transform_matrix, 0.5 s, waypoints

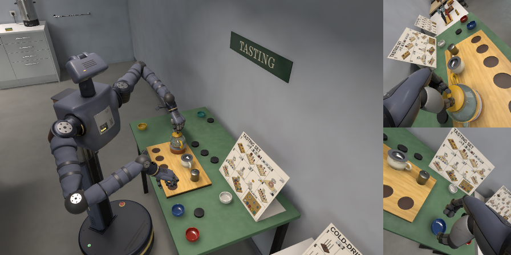R 502 -66 174, 0 0 -100, 77 64 0, 44, tips 15 17 124, 24 76 125, 6 76 125, -10 40 66, -21 39 59. L 342 385 173, 0 0 -100, -86 51 1, 2, tips 16 -34 125, 16 -58 125, 6 -45 65, -10 -42 59, -21 -41 53. Base. Camera 994 -901 1186, -32 76 -56, 92 39 0
right matrix: -0.643 0.766 -0.001 0.502 0.766 0.643 0.002 -0.066 0.002 0.000 -1.000 0.174; gripper: 0.044; thumb: 0.015 0.017 0.124; index: 0.024 0.076 0.125; middle: 0.006 0.076 0.125; ring: -0.010 0.040 0.066; little: -0.021 0.039 0.059
left matrix: -0.511 -0.860 -0.005 0.342 -0.860 0.511 0.003 0.385 0.000 0.005 -1.000 0.173; gripper: 0.002; thumb: 0.016 -0.034 0.125; index: 0.016 -0.058 0.125; middle: 0.006 -0.045 0.065; ring: -0.010 -0.042 0.059; little: -0.021 -0.041 0.053
base: 0.000 0.000 0.000

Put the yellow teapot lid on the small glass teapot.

right matrix: -0.643 0.766 -0.001 0.502 0.766 0.643 0.002 -0.067 0.002 0.000 -1.000 0.174
left matrix: -0.503 -0.864 -0.006 0.345 -0.864 0.503 0.000 0.386 0.003 0.005 -1.000 0.167; gripper: 0.000; thumb: 0.016 -0.042 0.122; index: 0.018 -0.048 0.123; ring: -0.010 -0.042 0.058; little: -0.021 -0.042 0.052
